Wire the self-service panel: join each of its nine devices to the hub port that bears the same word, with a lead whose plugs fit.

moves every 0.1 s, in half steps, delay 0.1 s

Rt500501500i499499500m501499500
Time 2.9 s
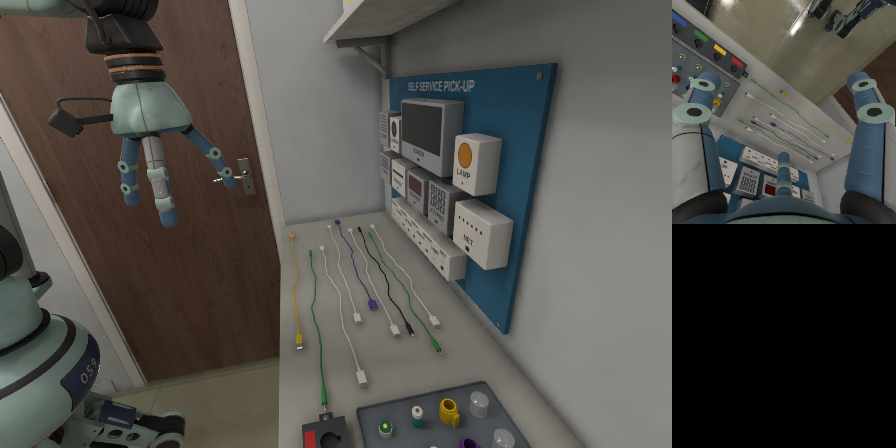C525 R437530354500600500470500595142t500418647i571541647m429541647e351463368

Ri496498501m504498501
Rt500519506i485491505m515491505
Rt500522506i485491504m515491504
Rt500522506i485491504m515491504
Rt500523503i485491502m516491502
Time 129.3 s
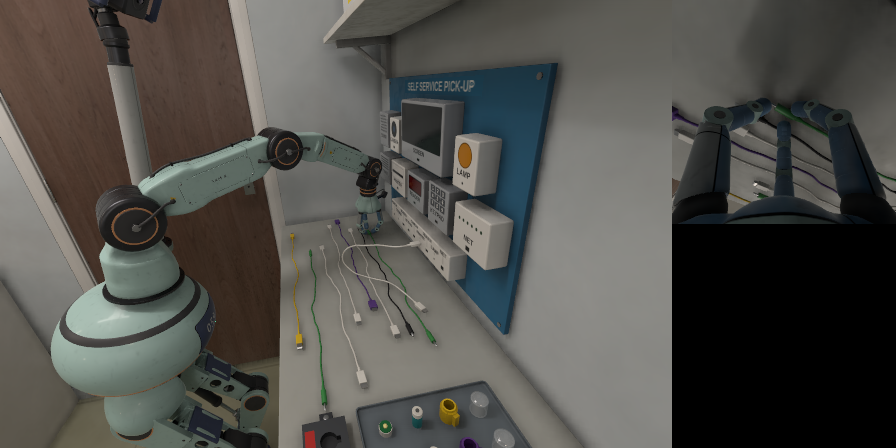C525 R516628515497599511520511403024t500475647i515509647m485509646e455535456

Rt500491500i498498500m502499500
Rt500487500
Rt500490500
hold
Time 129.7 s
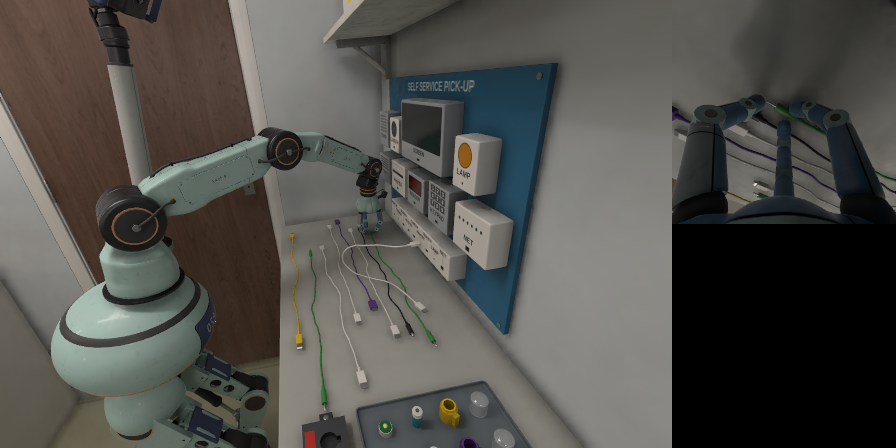C525 R516628515497599511520511403029t500464647i513508647m487508646e455535456

hold
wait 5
R502500492500502498500
R504500486
R504498484500502500500
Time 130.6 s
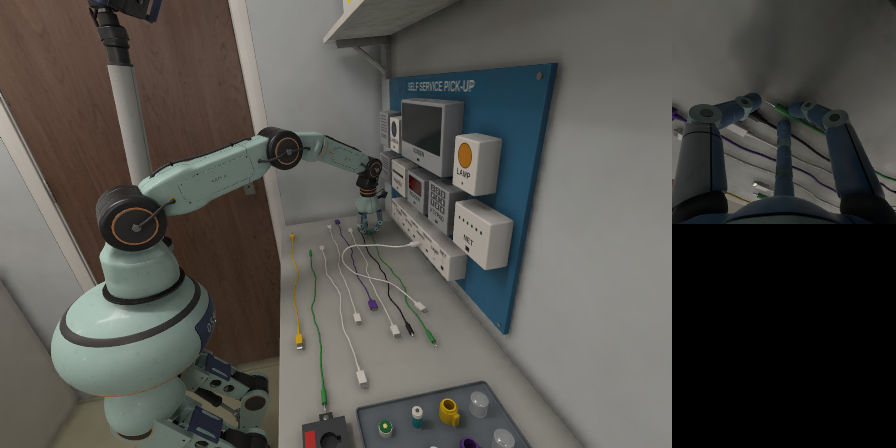C525 R517628514498599511519511402029t500463647i513507647m487508646e455533456

R504500484
R504502490498502500500
R502504498496502500500
R500506502494500500500
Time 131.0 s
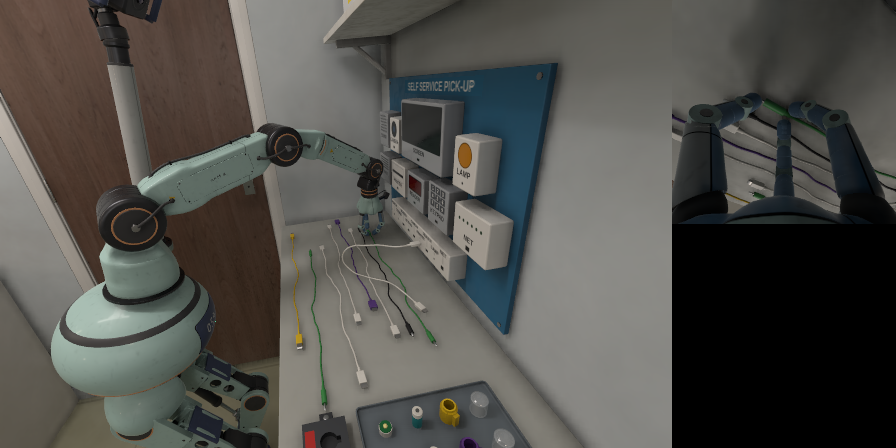C525 R517629511498599510518510402029t500463647i513507647m487508646e456533455

R500506502
hold
Rt500500499
Ri501501500
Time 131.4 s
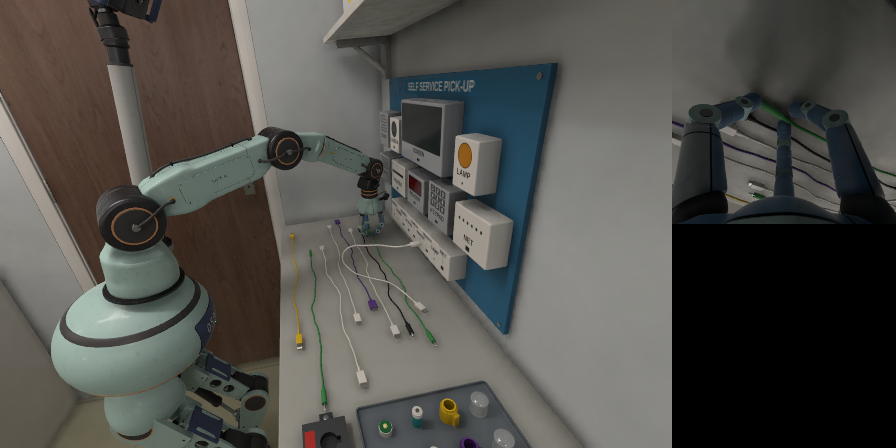C525 R517629511498600508518508402029t500462647i513507646m487508646e456534456

Rt500500499
Ri502501501
hold
Rt500500501m499500501
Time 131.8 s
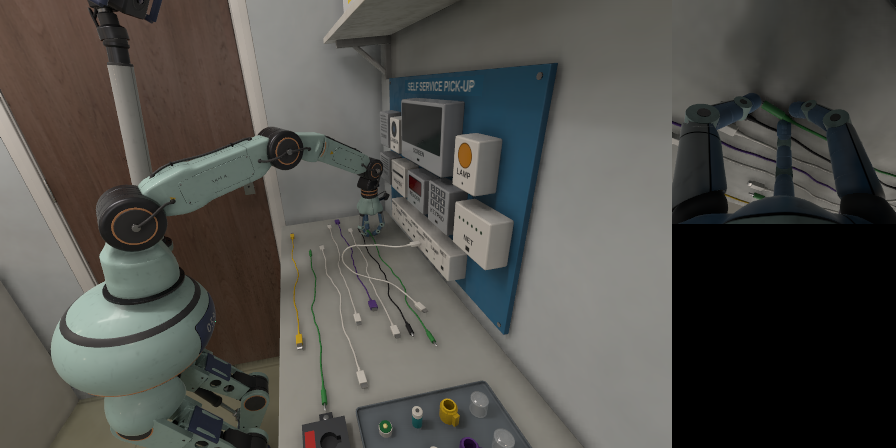C525 R517629511498600508518508402029t500462646i513508646m487508646e456534456

hold
Ri502501502
hold
Rt500501500m500500499
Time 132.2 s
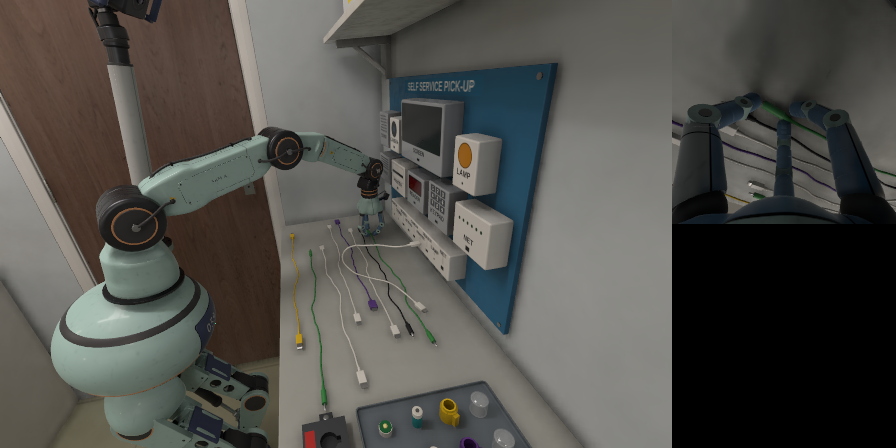C525 R517629511498600508518508402030t500462647i514508647m487508647e456534456

Ri501500500m500500499
Rt500502500
Rt500502499i494496500m506496500
Rt500501499
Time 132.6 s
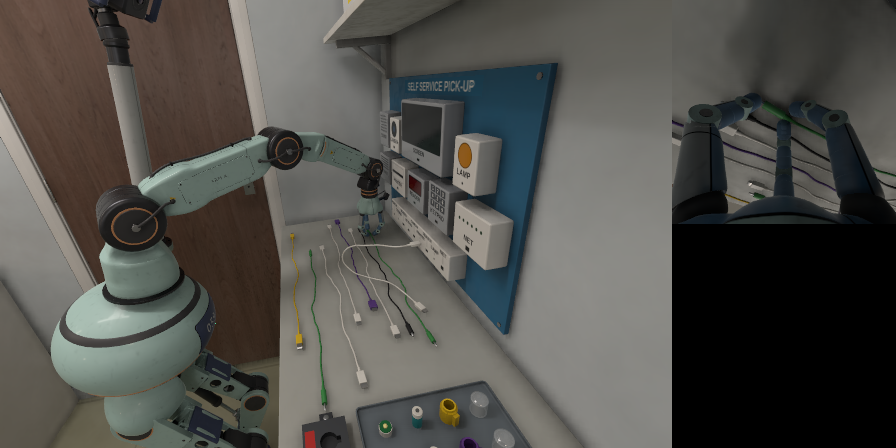C525 R517629511498600508518508402029t500463647i513508647m487508646e456534456

Rt500500499
Rt500498500m506497500
Rm509497498
Rt500499501m511497497
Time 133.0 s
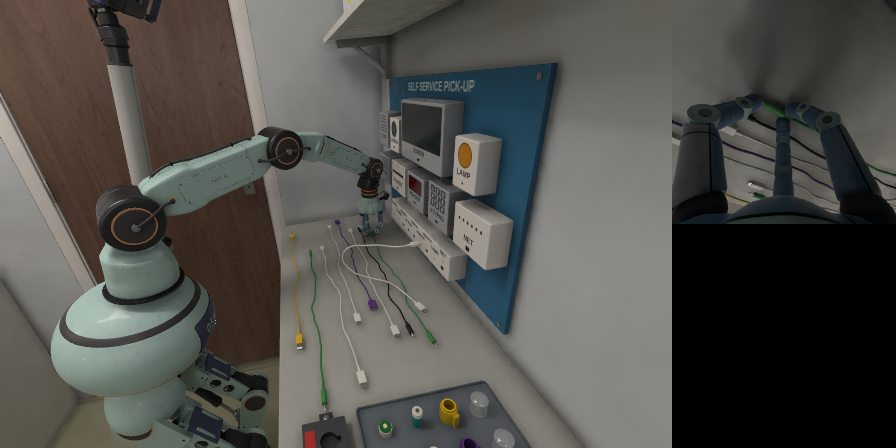C525 R517629511498600508518508402023t500463646i510505648m490504648e456534456

Rm512498495
Rm511499494
Rt500501500m508502495
Rt500502500m506503497
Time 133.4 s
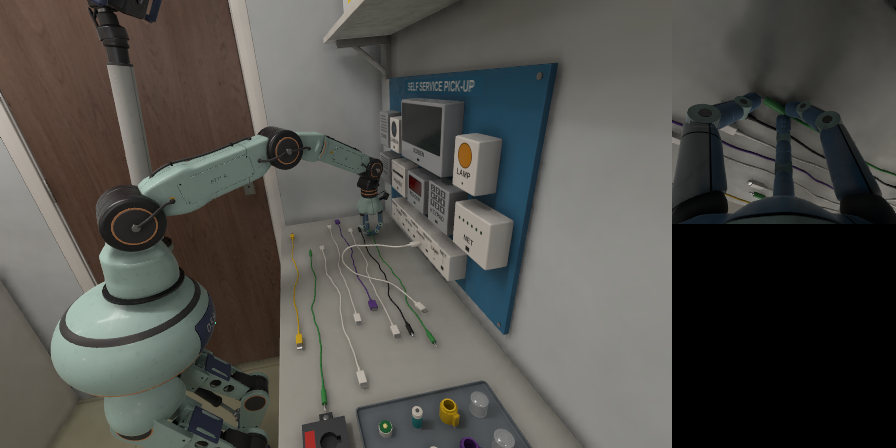C525 R517629511498600508518508402022t500462647i511504648m494503647e456534456

Rt500502499m505504497
Rt500503499m505503497
Rm505502497
Rm504499498
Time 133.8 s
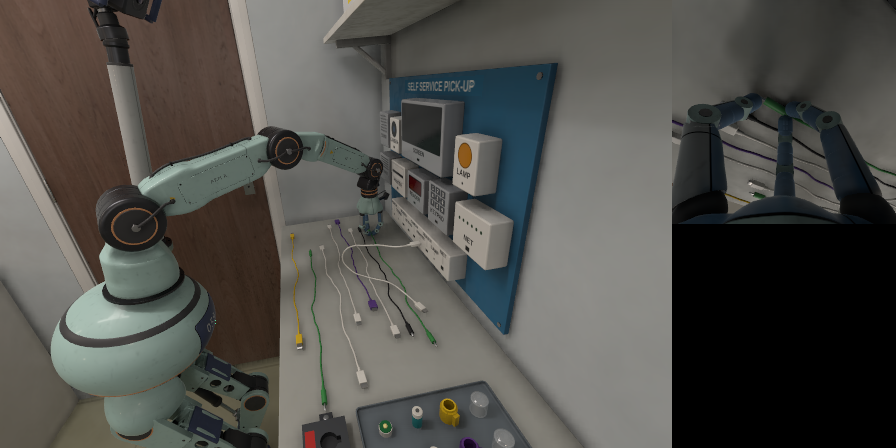C525 R517629511498600508518508402021t500464646i511505648m494506646e456534456

R500500500t500499494i489495484m506494487
R500494500t500502490
R500490502502500500500t500504488
R500490502508500502500t500507493
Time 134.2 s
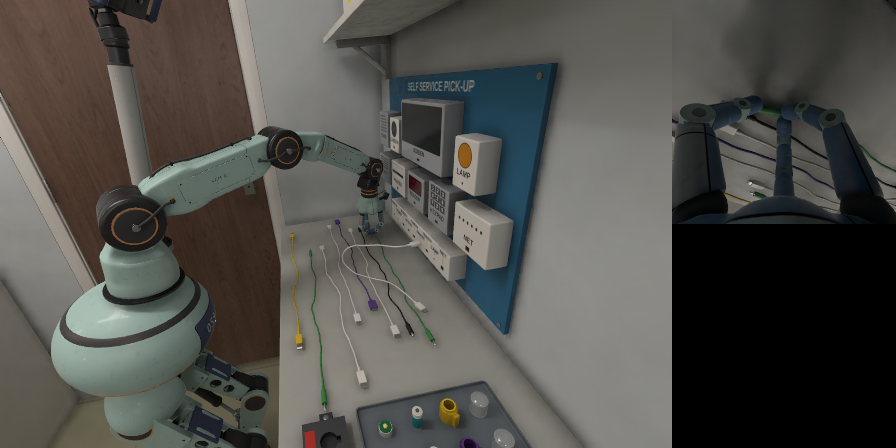C525 R517628511498600508518508402017t500466638i509499639m494503638e456533455

R500496504516500502500i491501494
R500498508520500502500t500503499
R498498512520500502500t500503499m506498496
R498500512522500504500t500505500
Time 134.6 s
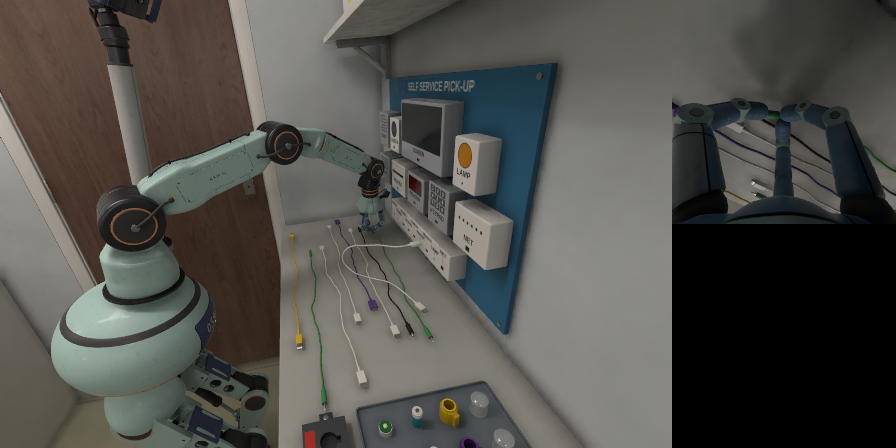C525 R517627513497598520518520404013t500472633i509499638m493503637e457529452

R500502510522500504500t500505500
R502504506518500504500
R500508504512500502500t500508500i501505495m497503496
R500514502t500502500i513512494m487509494
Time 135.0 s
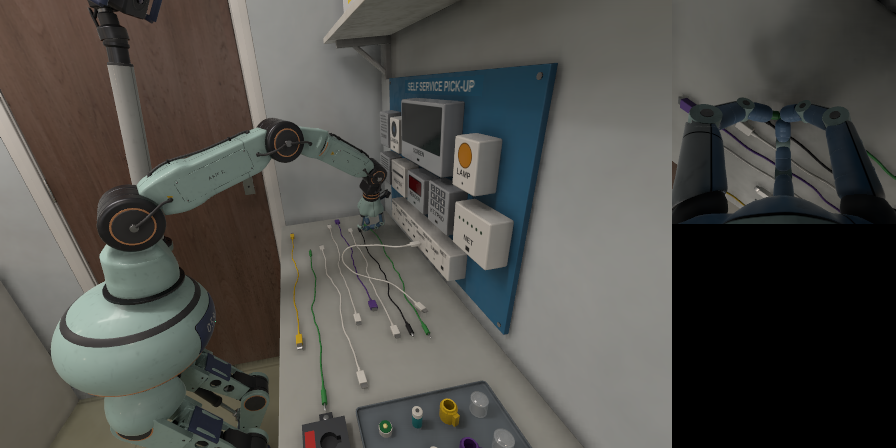C525 R517628515494594533517534407009t500478633i508499637m493503637e458529450

R500512500i514513494m485510495
Ri510508498m490506498
Ri502502501m498501501
Ri498499502
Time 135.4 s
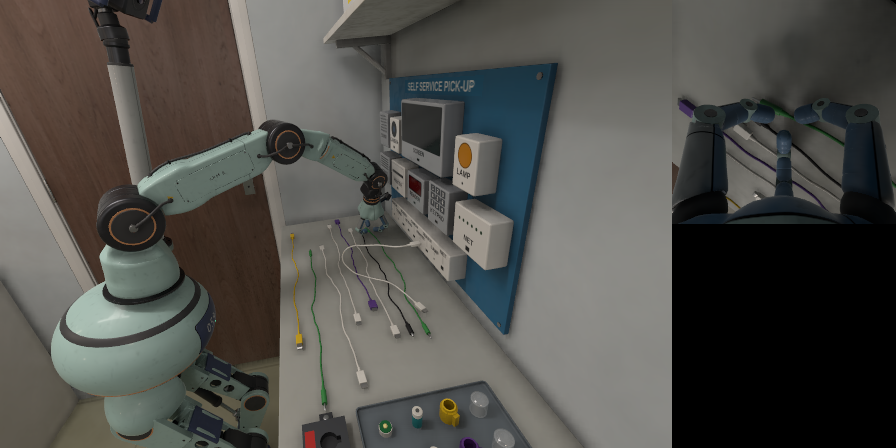C525 R517630515494594535517535408028t500480633i520512631m480512631e458529450

Rm502499501
R500500504500498500500
R498498510500494500500
R496498516498488500500
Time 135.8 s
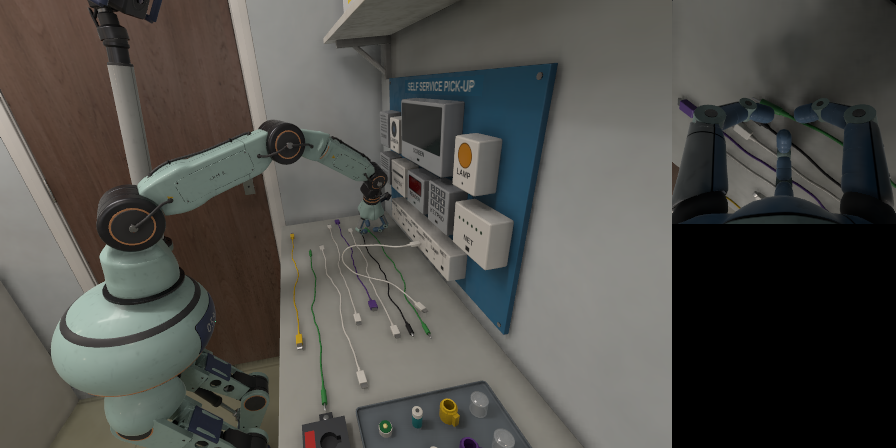C525 R517629516493594534518535408025t500479633i518510632m482511632e458530450

R494500524498484500500
R494502524498484500500
R494500520498486498500
R496500514498492498500
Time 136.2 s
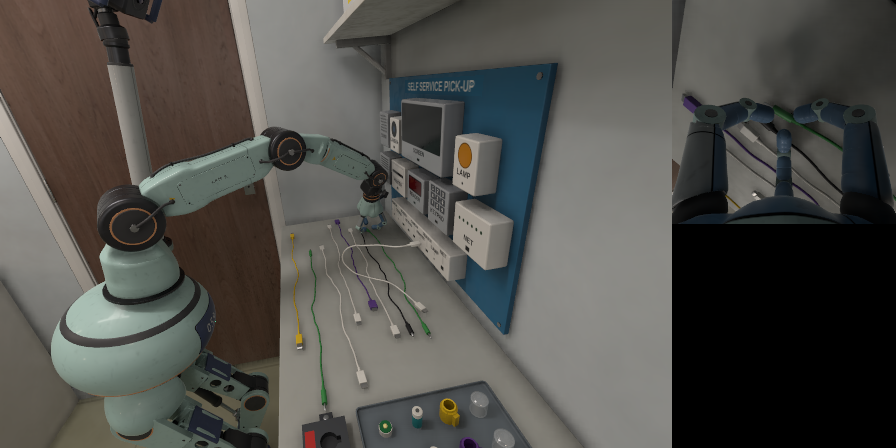C525 R516629521490594532528533410025t500479633i518510632m482510632e458536453

hold
R500500500
hold
hold
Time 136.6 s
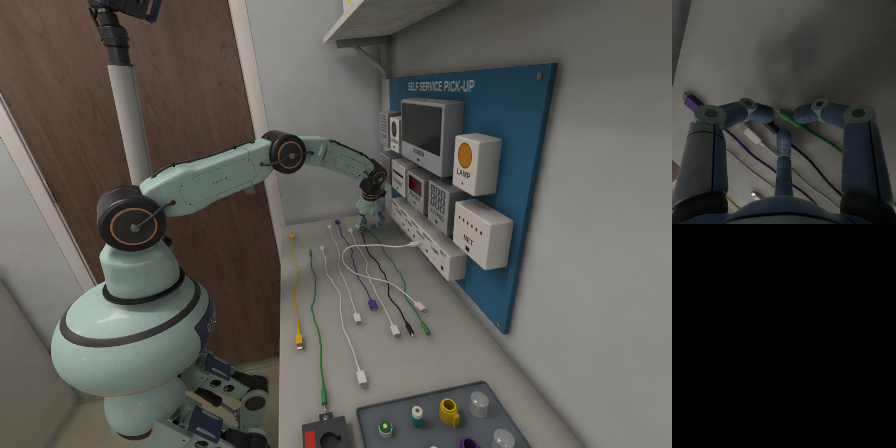C525 R515629522490595531530533411025t500479633i518510632m482510632e458536454

R500504500500498500500
R500506500500496500500
R500508498500496500500
R500506498500496500500
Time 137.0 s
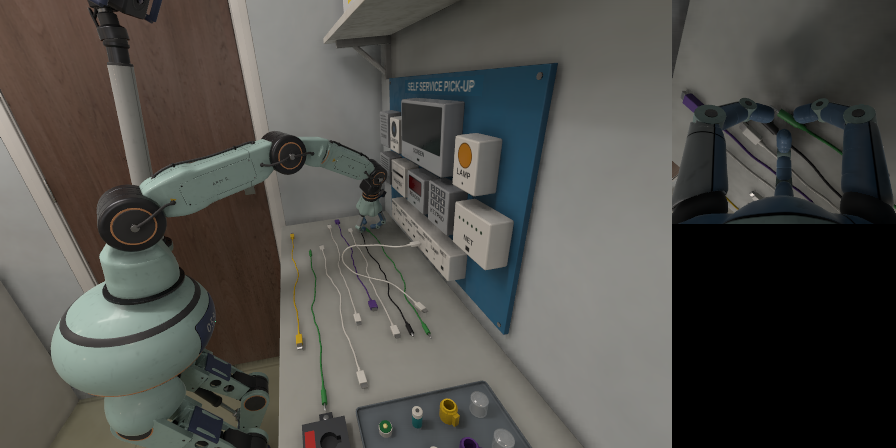C525 R515630522489595531532533411025t500479633i518510632m482510632e458538454

R500504500
R500504500
R500506500
hold
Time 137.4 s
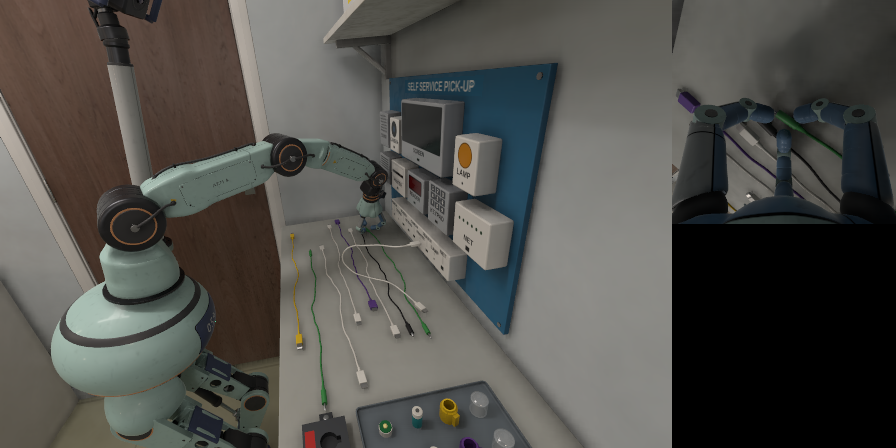C525 R515631522489595531533533412025t500479633i518510632m482510632e458539454

R500502500
hold
hold
hold
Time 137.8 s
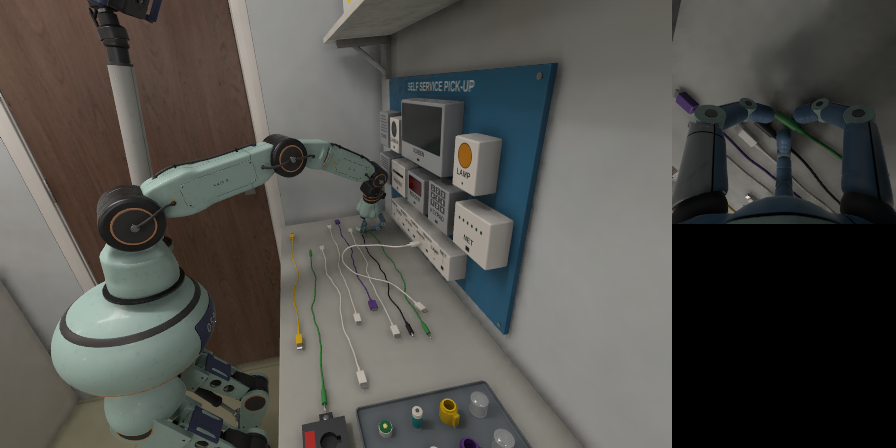C525 R515632522489595531533533412025t500479633i518510632m482510632e458539454

R498504500
hold
R500504500
hold
